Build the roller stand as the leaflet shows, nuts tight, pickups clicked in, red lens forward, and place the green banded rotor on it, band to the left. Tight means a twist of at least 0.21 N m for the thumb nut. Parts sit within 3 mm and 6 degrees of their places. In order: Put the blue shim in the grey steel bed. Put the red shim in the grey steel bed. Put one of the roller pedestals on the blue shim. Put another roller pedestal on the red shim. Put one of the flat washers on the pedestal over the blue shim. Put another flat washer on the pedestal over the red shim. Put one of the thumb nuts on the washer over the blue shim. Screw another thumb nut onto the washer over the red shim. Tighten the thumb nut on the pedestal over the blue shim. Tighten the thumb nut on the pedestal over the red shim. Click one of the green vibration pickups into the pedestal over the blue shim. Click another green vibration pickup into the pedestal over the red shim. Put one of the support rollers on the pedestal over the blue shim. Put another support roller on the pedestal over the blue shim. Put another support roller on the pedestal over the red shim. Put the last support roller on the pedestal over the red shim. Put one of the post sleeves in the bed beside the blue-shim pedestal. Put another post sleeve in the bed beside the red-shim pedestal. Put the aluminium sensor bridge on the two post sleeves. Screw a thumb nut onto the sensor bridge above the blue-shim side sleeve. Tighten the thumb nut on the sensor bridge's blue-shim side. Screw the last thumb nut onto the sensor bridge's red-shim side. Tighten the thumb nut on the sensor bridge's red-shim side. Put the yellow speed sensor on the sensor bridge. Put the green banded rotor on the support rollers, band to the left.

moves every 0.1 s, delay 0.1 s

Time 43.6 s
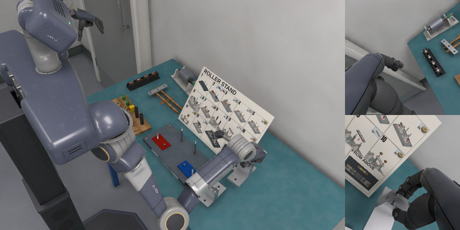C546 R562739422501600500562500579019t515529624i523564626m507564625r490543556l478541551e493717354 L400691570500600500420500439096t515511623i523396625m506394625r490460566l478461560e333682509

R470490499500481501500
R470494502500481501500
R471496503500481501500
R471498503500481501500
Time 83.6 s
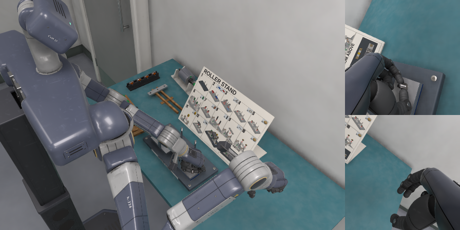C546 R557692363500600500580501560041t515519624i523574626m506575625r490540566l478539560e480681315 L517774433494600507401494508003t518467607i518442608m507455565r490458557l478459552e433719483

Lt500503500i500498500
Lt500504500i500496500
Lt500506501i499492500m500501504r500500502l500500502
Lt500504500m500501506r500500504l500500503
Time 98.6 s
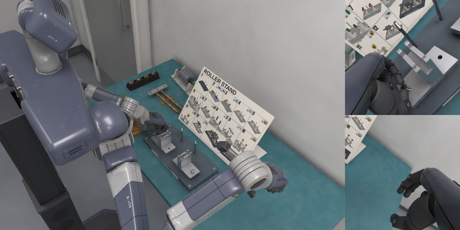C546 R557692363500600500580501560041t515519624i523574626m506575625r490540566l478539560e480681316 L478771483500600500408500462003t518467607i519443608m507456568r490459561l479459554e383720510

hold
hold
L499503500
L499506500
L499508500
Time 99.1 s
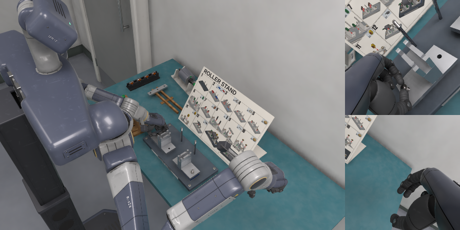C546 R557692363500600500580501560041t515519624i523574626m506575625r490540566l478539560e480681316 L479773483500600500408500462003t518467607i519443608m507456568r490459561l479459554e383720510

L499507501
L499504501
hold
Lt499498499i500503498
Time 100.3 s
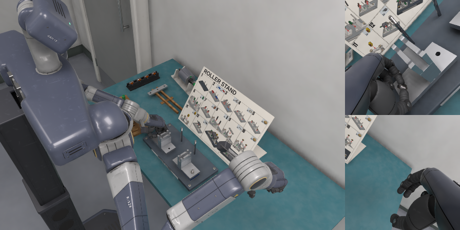C546 R557692363500600500580501560041t515519624i523574626m506575625r490540566l478539560e480681316 L479775483500600500408500462003t518467607i519443608m507456567r490459559l478459554e383720509

hold
Lt499498499i500502499
Lt499500500i500500501m500500501r500501500
Lt500502500i500498500
Lt500504501i500497500
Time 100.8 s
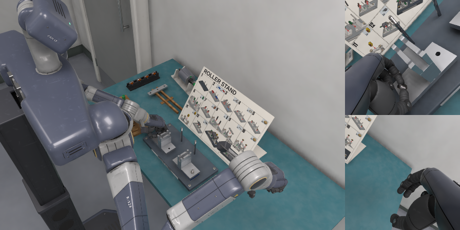C546 R557692363500600500580501560041t515519624i523574626m506575625r490540566l478539560e480681316 L479775483500600500408500462003t517468607i519442608m507456567r490459559l478459553e383720509

Lt500505500i499496499
Lt500505500i499492500m500500503r500500502l500500502
Lt500503499i499493500m500500505r500502503l500500503
Lm500500505r500502503l500500503
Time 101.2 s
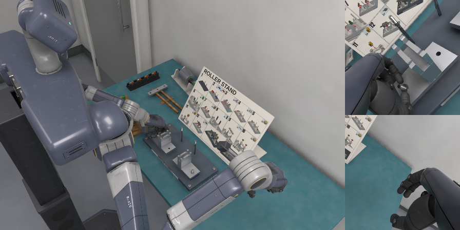C546 R557692363500600500580501560041t515519624i523574626m506575625r490540566l478539560e480681316 L479775483500600500408500462012t518473607i518436608m507456569r490459560l478460555e383720509

Lm500500504r500501503
Ll500500502
L498497501t500499500r500500502
L498492501r500500502
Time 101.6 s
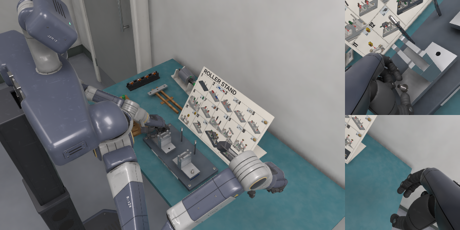C546 R557692363500600500580501560041t515519624i523574626m506575625r490540566l478539560e480681316 L479775483500600500408500462014t518474606i517433608m507456574r490461564l478460558e383720509

L499486500r500499502l501501502
L499481500e504496506
L499481500501501500500l500501501
L499484500
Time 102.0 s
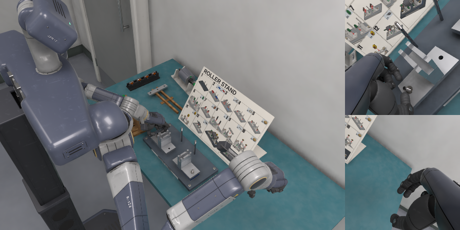C546 R557692363500600500580501560041t515519624i523574626m506575625r490540566l478539560e480681316 L479767484500600500407500462013t518473606i517433608m507456574r490460566l479461560e384719511

L499489500
hold
L498499500
hold
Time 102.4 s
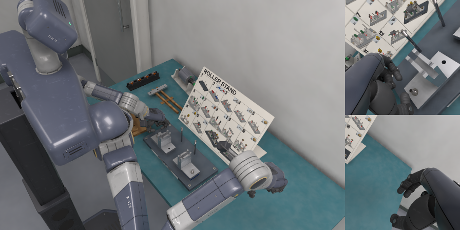C546 R557692363500600500580501560041t515519624i523574626m506575625r490540566l478539560e480681316 L479765484500600501407500463013t518473606i517433608m507456574r490460566l478461560e384719512

hold
Lt500501501i500499502
Lt500507509i498491511
Lt500520517i497477517
Lt499531515i498470512
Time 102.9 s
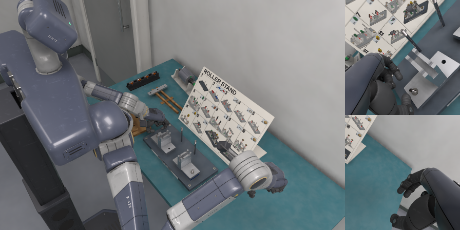C546 R557692363500600500580501560041t515519624i523574626m506575625r490540566l478539560e480681316 L479765484500600501407500463028t518481617i515421621m507456574r490460566l478461560e384719512

Lt500531506i500477504
Lt498519500i501486499
hold
Li500497499
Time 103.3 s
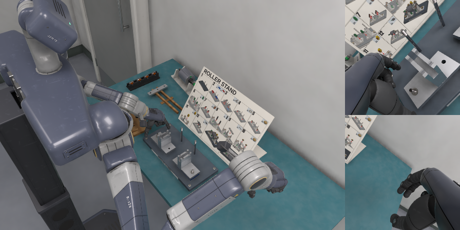C546 R557692363500600500580501560041t515519624i523574626m506575625r490540566l478539560e480681316 L479765484500600501407500463071t516512623i515395624m507456574r490460566l478461560e384719512

Lt499501500
L496497503t500489501i500508501
L492492508500499499500t500488501i500512501
L485486516500498500500t500486501i500511500
L478480524500497500500i500507499
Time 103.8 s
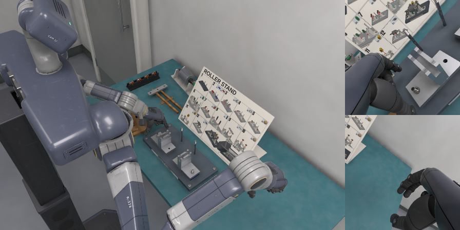C546 R557692363500600500580501560041t515519624i523574626m506575625r490540566l478539560e480681316 L477763486501600501408501462056t515503624i515407627m507456574r490460566l478461560e381717514

L472479530500497500500i500509499
L468482535500497500500t500497498i500512500
L466487538500497500500t500491499i500512500
L465492538499496500500t500489500i500507500e458468506
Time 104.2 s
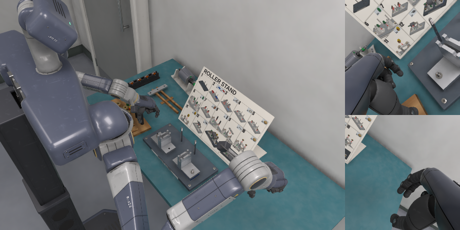C546 R557691363500600500580501560041t515519624i523574626m506575625r490540566l478539560e480681316 L463754502501600501410501457039t515492624i515421625m507456574r490460566l478461560e364707518

L465496539499496501500t500488500i500505500
L465499539500496501500t500499500i500502500
L465503539500496500500t500497500i501507499m500500498r500500498l501500498
L465508538500496500500t500497500i500502500m499500501r499500500l501500500
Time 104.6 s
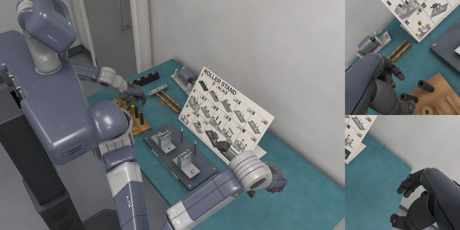C546 R557692364500600500580501560041t515519624i523574626m506575625r490540566l478539560e480681316 L448754519500600500413500452028t515485624i515427625m507456573r490460565l478461559e347693517

L467513536500497500500r500500501
L469517534500497500500t500499500i499500500m500500501r500500501l500500501
L476518526500497500500t500495499i500506499m500500498r500500499l500500499
R499499500 L487518514t500498500i500502500m501500500r499500500l500501500e496498497
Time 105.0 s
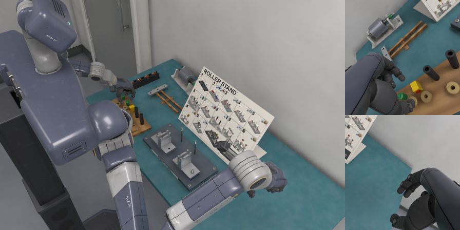C546 R557691364500600500580501560041t515519624i523574626m506575625r490540566l478539560e480681316 L436760533500600500415500447022t516480624i515429625m506456574r490460566l479461559e338685514

L495514505i500498500m500500501r500500501l500500501e501503499
L498507501r500500501l500500501e501503499
L499501499e500502499
Le500501500
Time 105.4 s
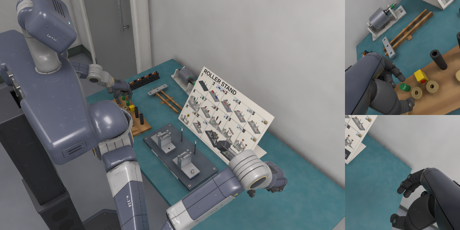C546 R557691364500600499580501560041t515519624i523574626m506575625r490540566l478539560e480681316 L435764534500600500415500447022t515479624i515428625m506456574r490460566l478461560e338686514

hold
L499503499
L499509498
L499515498500499500500
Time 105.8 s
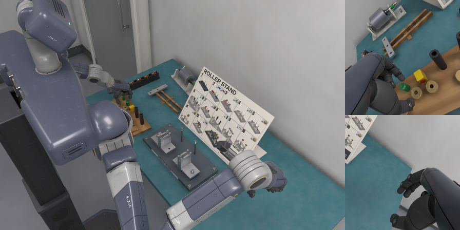C546 R557691364500600499580501560041t515519624i523574626m506575625r490540566l478539560e481681316 L435766534500600500415500447022t515479624i515427625m506456574r490460566l478461560e339687513

L499519499
L500519499
L499517499
L499511500
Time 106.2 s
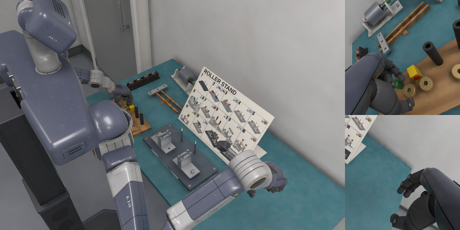C546 R557691364500600499580501560041t515519624i523574626m506575625r490540566l478539560e481681316 L435774534500600500416500446022t515479624i515427625m506456574r490460566l478461560e340693511

L499504500
hold
L499500499
hold
Lt500495500i500503500
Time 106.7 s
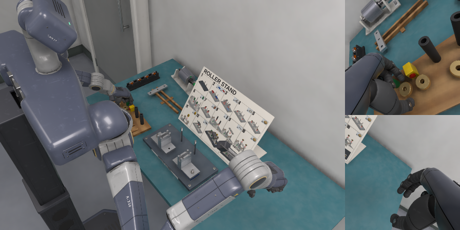C546 R557691364500600499580501560041t515519624i523574626m506575625r490540566l478539560e481681316 L435775534500600500416500446022t515479624i515427625m506456574r490460566l478461560e340694510

L499499500
Lt500495500i500503500
Lt500496500i500503500
Lt499496500i499503500
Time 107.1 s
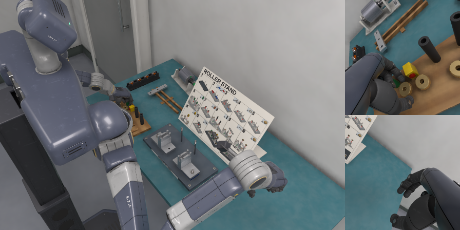C546 R557691364500600500580501560041t515519624i523574626m506575625r490540566l478539560e481681316 L435775534500600500416500446016t516474624i515430625m506456574r490460566l478461560e340694510

Lt499496500i499503500
Lt500501500i500504500
Lt501497499i501503499m500500499r500500499l500500499
Lt501492498i502507498m500500497r500500497l501500498
